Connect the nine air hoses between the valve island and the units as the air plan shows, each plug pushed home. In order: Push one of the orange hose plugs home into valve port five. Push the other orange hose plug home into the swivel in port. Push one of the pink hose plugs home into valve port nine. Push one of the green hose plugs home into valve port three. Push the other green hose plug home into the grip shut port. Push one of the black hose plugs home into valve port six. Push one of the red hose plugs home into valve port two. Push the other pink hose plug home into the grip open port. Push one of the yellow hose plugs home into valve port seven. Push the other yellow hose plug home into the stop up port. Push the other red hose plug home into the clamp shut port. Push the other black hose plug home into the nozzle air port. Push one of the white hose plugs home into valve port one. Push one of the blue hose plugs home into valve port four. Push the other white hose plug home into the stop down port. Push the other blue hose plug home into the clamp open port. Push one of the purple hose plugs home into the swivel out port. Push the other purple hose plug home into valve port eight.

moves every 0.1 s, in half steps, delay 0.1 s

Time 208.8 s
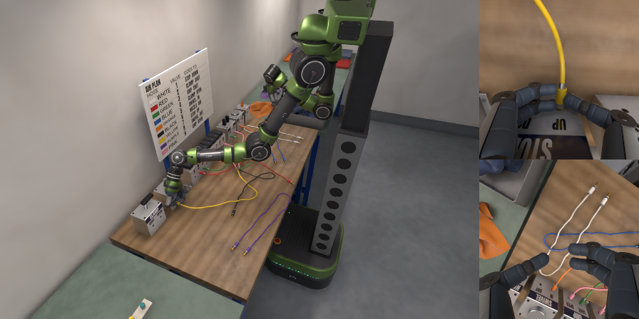C538 R546692629517599503518500402026t500478629i512521630m488521630e610679585 L419733464500600500453500412007t500514627i512490633m488490629e513669485

hold
hold
L481496510
L474496515
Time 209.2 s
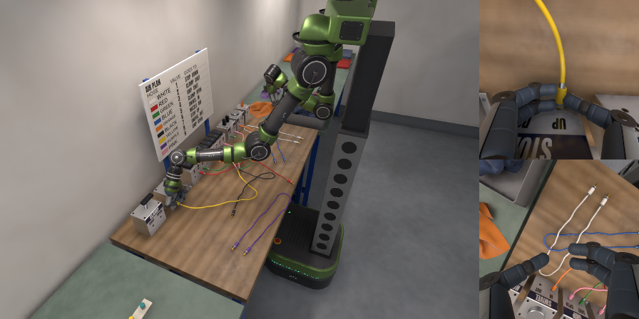C538 R546692629517599503518500402026t500478629i512521630m488521630e610679585 L419733465500600500453500412007t500514627i512490633m488490629e512668485

L472496516
hold
hold
hold
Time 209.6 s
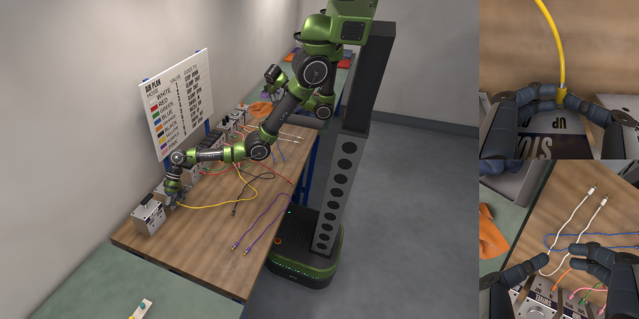C538 R547692629517599503518500402026t500478629i512521630m488521630e610679585 L418733465500600500453500412007t500513627i512490633m488490629e512668485

hold
L491498505t500494496i500509495m500504498
L506500497t500500501i500501500m500501500
L519500492t500502500i500499500m500499500
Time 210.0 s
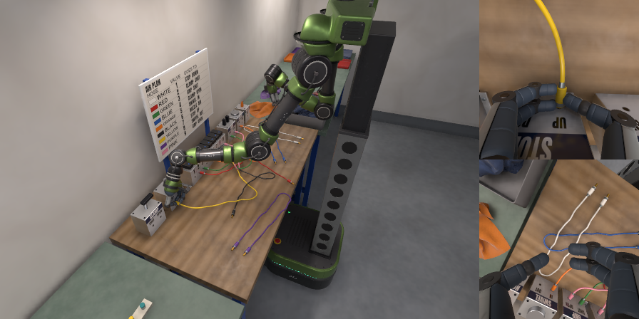C538 R547692629517599503518500402026t500478629i512521630m488521630e610679585 L418733465499600501453500412007t500514627i512490633m488490629e512668485

L527500489t500503500i500498500m500497500
L527500489t500503499i500497499m500496500
Lm500496500
Lt500502500
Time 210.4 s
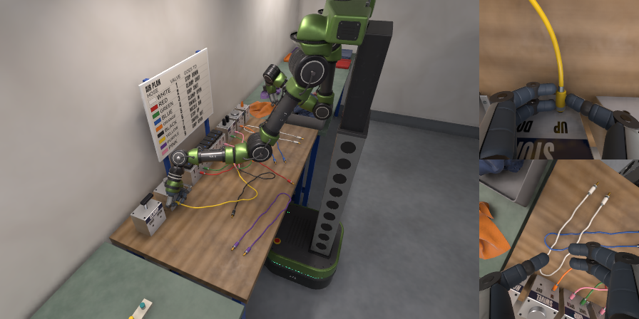C538 R545693630517598503518500402026t500478629i512521630m488521630e610679585 L420734464500600500453500412013t500517627i512487633m488488629e515670485

Lt500500501i500494499m500498501
Lt500500502i500496498m500498501
Lm500498501
L502500500t500497502i500507499m500504501
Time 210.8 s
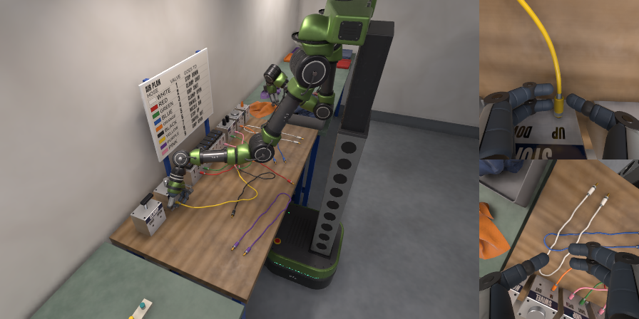C538 R546692629517599503518500402026t500478629i512521630m488521630e610679585 L422733463500600500453500412017t500518628i512483632m488485630e516670484

L501502496t500496501i500506499m500504501
L503502494t500496501
Lt500495500i500506500m500499500
Lt500495500i500505500m500500499
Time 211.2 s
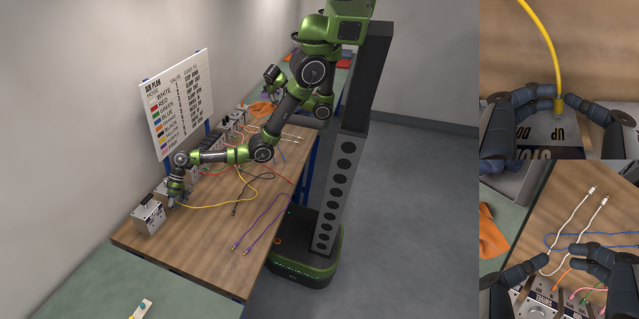C538 R546692629517598503518500402026t500478629i512521630m488521630e610679585 L422734463500600500453500412011t500515630i512488631m488486631e516670484

Lt500500499i500505500
Lt500501499i500506499
Lt500494496i500505497m500505498
Lt500487493i500508495m500508496
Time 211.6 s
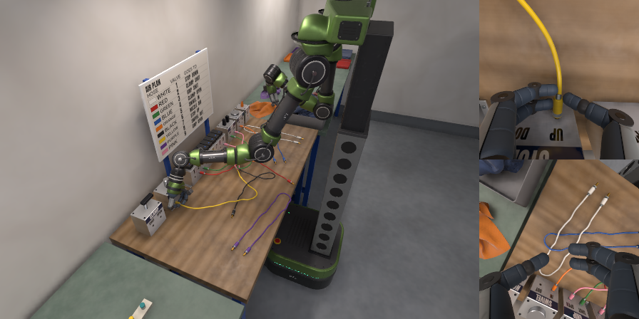C538 R546692629517598503518500402026t500478629i512521630m488521630e610679585 L422734462500600500453500412009t500514630i512491631m488485631e516670484

Lt500483489i500511492m500511494
Lt500485490i500511493
hold
hold
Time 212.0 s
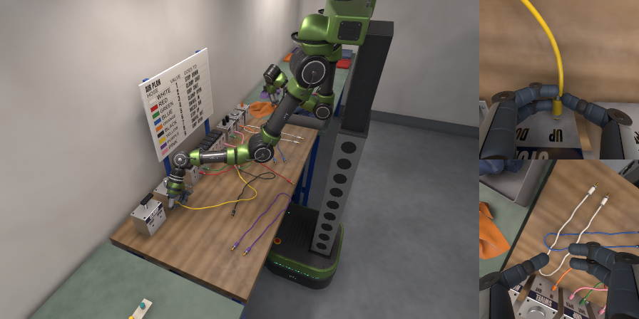C538 R546692629517598503518500402026t500478629i512521630m488521630e610679585 L422734462500600500453500412005t500511628i512492630m488486630e516670484

hold
L500498502
L493498505
L483496508
L471494514
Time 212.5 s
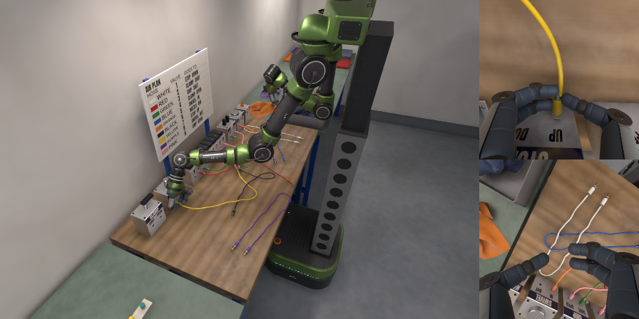C538 R546692629517598503518500402026t500478629i512521630m488521630e610679585 L422734462500600500453500412005t500511628i512492630m488486630e516670484

L462492519
L462492519
L473494513
L485494508
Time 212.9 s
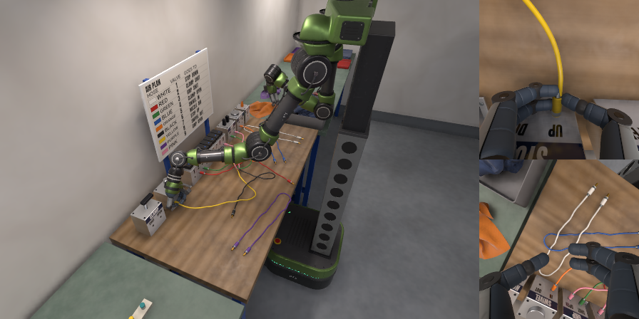C538 R546692629517599503518500402026t500478629i512521630m488521630e610679585 L420734463501600500453500412005t500510628i512492630m488486630e513668484

L494494503
L496494502
hold
L495494505
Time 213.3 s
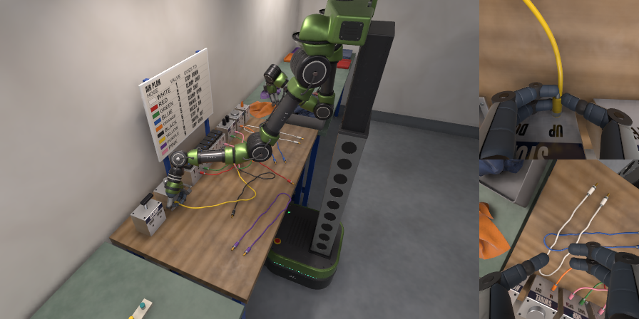C538 R546692629517599503518500402026t500478629i512521630m488521630e610679585 L420734463500600500453500412005t500511628i512492630m488486630e514669484

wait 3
L496494502
L500494502
hold
hold
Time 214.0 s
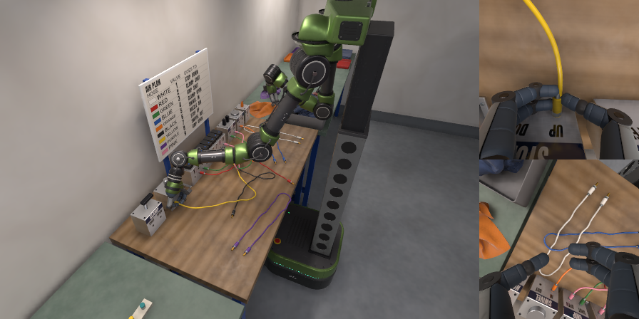C538 R546692629517598503518500402026t500478629i512521630m488521630e610679585 L420734463500600500453500412005t500511628i512492630m488486630e514669484

L500496502
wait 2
Lt500489493i500508495m500510495
Lt500498497i500500498m500503498
Lt500508500i500491500m500496500
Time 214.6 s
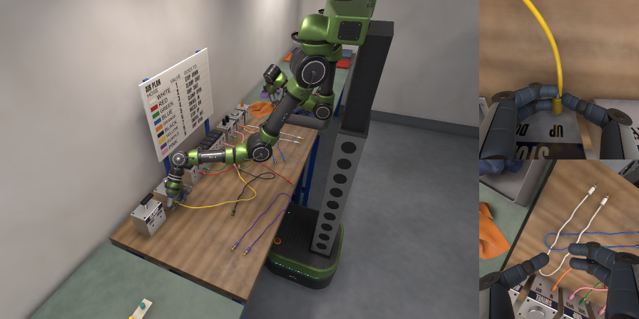C538 R546692629517598503518500402026t500478629i512521630m488521630e610679585 L420734463500600500453500412005t500511628i512491630m488486630e515670484

Lt500511502i500488501m500493501
Lt500511502i500489501m500492501
Lt500507502i500493501m500495501
Lt500502500i500498500m500498500
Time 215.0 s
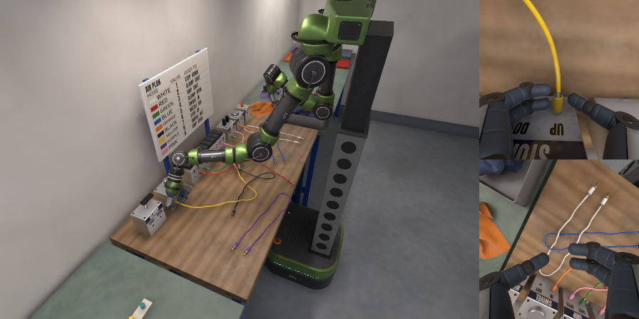C538 R546692629517598503518500402026t500478629i512521630m488521630e610679585 L420734463500600500453500412025t500521629i512480631m488480631e515669484

hold
L504490500
L506476499498498500500
L517456504498490500500
L532438514498478500500
